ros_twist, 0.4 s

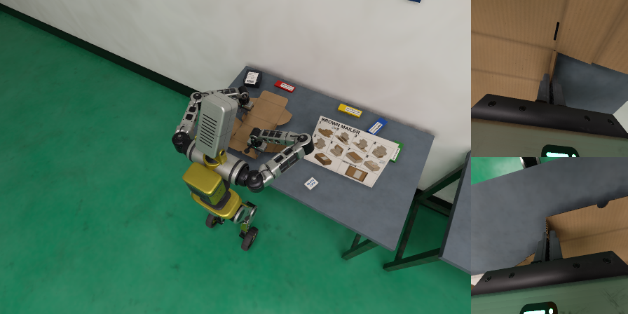R 327 -68 69, 2 -1 -100, 0 100 -1, 4. L 560 164 66, 3 1 -100, -1 100 1, 4. Base. Camera -351 -491 1459, 37 33 -87, 54 -84 -9

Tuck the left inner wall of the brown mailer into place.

right_twist: {linear: {x: 0.107, y: 0.001, z: 0.012}, angular: {x: 0.00, y: -0.08, z: 0.00}}
right_gripper: {position: 0.006}
left_twist: {linear: {x: -0.102, y: 0.000, z: 0.017}, angular: {x: 0.00, y: 0.17, z: 0.00}}
left_gripper: {position: 0.006}
cmd_vel: {linear: {x: 0.000, y: 0.000}, angular: {z: 0.000}}
